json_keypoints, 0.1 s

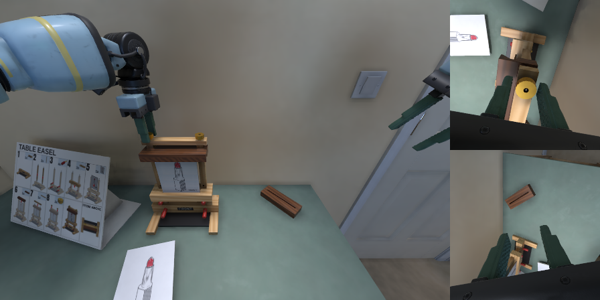R 493 -350 416, 38 18 -91, -84 -33 -42, 42. L 641 222 342, 0 0 -100, 100 -3 0, 35. Base. Camera 220 0 545, 86 0 -52, 0 -100 0
{"right": {"points": [447.5, -371.8, 524.6, 519.2, -339.4, 428.8, 466.9, -359.9, 402.8]}, "left": {"points": [641.1, 221.5, 461.6, 668.5, 221.1, 341.6, 613.7, 222.6, 341.6]}, "base": [0.0, 0.0, 0.000]}

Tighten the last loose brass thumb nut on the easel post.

{"left": {"points": [641.2, 221.4, 461.5, 668.5, 221.0, 341.5, 613.7, 222.7, 341.5]}, "base": [0.0, 0.1, 0.000]}
